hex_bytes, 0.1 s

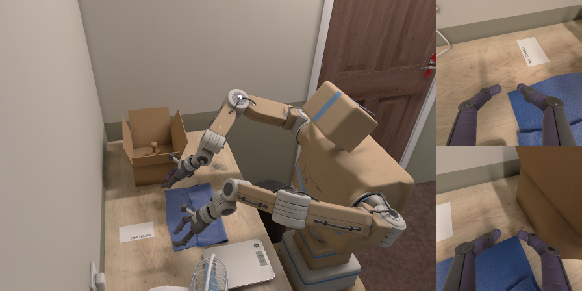R -201 994 1091, -68 72 14, 19 0 98, 27, tips 0 -22 146, 0 22 146. L -133 994 810, -70 72 0, -1 0 100, 27, tips 0 22 146, 0 -22 146. Camera 1071, 1 59 80, 100 -1 0

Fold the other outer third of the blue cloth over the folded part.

79083D7A58637B678EC8B80080080080080080079B82E7A67F17A87F3C90800800800800800800
